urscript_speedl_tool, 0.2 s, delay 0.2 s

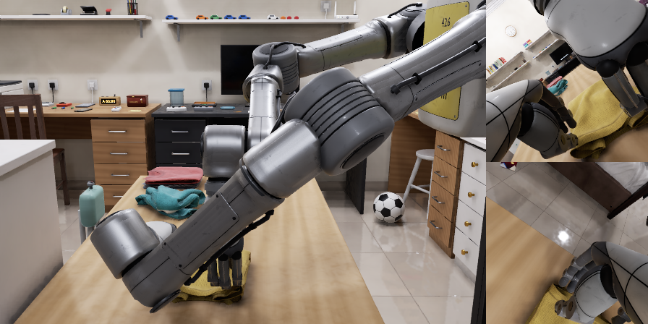R -19 403 808, 2 91 42, -5 42 -91, 21, tips 15 32 134, 25 69 135, 7 69 135, -11 70 131. L -140 407 814, 3 90 43, -6 43 -90, 8, tips 17 -38 134, 25 -62 135, 6 -62 135, -11 -63 132. Base. Camera 1222, 0 24 97, 100 0 0

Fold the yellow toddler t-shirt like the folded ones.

speedl(in_tool([0.002, -0.006, -0.048, -0.38, 0.01, 0.04]), a=5) # right
rq_move(183) # right
set_thumb([0.003, -0.005, 0.000]) # right
set_index([0.000, 0.006, 0.000]) # right
set_middle([0.000, 0.005, 0.000]) # right
set_ring([0.000, 0.005, 0.000]) # right
speedl(in_tool([0.000, 0.001, -0.040, -0.37, 0.00, 0.00]), a=5) # left
rq_move(212) # left
set_thumb([-0.006, 0.015, 0.000]) # left
set_index([0.000, -0.016, 0.000]) # left
set_middle([0.000, -0.017, 0.000]) # left
set_ring([0.000, -0.015, 0.000]) # left
set_base([0.000, 0.000, 0.00])
